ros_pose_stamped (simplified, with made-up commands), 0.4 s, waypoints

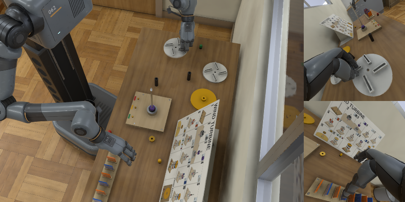R 531 -277 158, 3 0 -100, 98 18 3, 96, tips 17 -13 122, 29 106 123, 6 107 125, -18 107 121. L 454 361 86, 2 -5 -100, -59 81 -5, 4, tips 17 -37 123, 25 -59 124, 6 -58 125, -13 -41 58. Base. Camera 904 -566 1337, -29 40 -87, 84 55 -2
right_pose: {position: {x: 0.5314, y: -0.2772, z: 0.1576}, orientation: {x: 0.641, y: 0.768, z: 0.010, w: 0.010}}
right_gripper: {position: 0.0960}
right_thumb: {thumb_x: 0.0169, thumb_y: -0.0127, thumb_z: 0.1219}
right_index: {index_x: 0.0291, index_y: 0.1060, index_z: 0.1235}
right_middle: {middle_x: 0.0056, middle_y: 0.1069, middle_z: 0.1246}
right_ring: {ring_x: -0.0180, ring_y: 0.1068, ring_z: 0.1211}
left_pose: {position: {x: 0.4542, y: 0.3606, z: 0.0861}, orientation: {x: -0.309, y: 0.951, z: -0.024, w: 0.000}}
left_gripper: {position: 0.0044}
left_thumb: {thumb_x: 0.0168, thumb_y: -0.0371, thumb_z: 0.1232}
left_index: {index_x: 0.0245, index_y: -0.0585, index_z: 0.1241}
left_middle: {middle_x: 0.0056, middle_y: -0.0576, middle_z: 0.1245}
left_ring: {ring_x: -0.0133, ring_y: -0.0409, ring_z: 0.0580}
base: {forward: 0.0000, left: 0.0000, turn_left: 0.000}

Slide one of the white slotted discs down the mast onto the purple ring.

right_pose: {position: {x: 0.5316, y: -0.2775, z: 0.1574}, orientation: {x: 0.641, y: 0.768, z: 0.010, w: 0.010}}
right_thumb: {thumb_x: 0.0168, thumb_y: -0.0126, thumb_z: 0.1220}
right_index: {index_x: 0.0291, index_y: 0.1059, index_z: 0.1235}
left_pose: {position: {x: 0.4690, y: 0.2984, z: 0.1756}, orientation: {x: -0.281, y: 0.959, z: -0.023, w: -0.002}}
left_gripper: {position: 0.0000}
left_thumb: {thumb_x: 0.0219, thumb_y: -0.0693, thumb_z: 0.1069}
left_index: {index_x: 0.0236, index_y: -0.0426, index_z: 0.1176}
left_middle: {middle_x: 0.0056, middle_y: -0.0403, middle_z: 0.1157}
left_ring: {ring_x: -0.0132, ring_y: -0.0413, ring_z: 0.0572}
